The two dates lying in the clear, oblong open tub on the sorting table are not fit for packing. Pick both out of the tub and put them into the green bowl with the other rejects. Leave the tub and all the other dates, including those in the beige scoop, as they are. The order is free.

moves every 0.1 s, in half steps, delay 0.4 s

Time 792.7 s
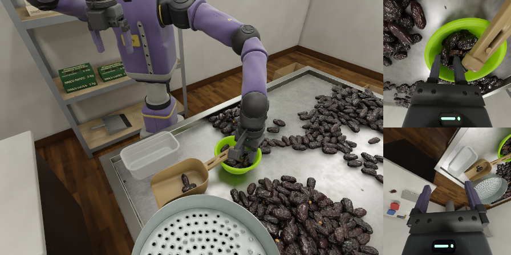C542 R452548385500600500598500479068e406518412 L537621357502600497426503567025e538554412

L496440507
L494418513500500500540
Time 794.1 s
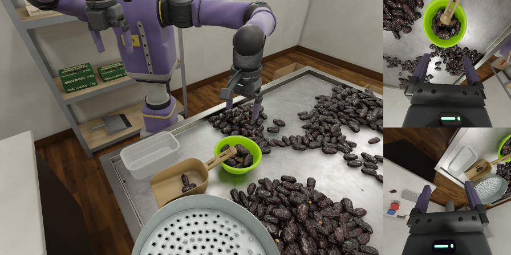C542 R452549385500600500598500479068e406518412 L531586367502600496426504567068e547542423

hold
hold
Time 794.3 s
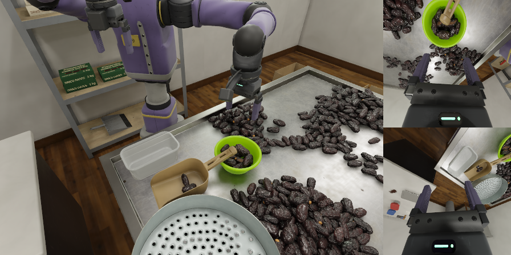C542 R452549385500600500598500479068e406518412 L531586367502600496426504567068e547542423

hold
hold
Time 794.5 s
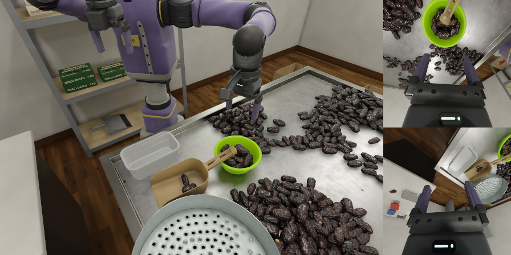C542 R452548385500600500598500479068e406518412 L531586367502600496426504567068e547542423

hold
hold
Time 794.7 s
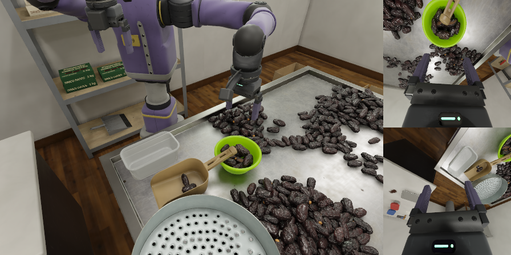C542 R452548385500600500598500479068e406518412 L531586367502600496426504567068e547542423

hold
hold
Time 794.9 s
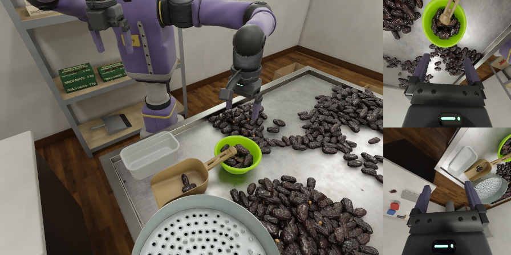C542 R452548385500600500598500479068e406518412 L531586367502600496426504567068e547542423

done
